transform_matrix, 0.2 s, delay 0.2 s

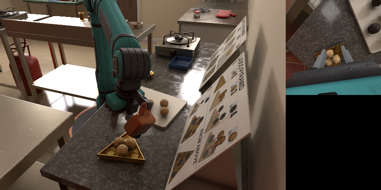R 591 3 84, -20 -17 -96, -45 89 -6, 46. Camera 1147 -57 528, -82 20 -53, 25 97 -2
matrix: -0.872 -0.446 -0.204 0.591 -0.418 0.893 -0.165 0.003 0.256 -0.059 -0.965 0.084; gripper: 0.046

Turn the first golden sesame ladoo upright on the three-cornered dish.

matrix: -0.721 -0.665 -0.196 0.630 -0.632 0.747 -0.207 -0.005 0.284 -0.026 -0.959 0.062
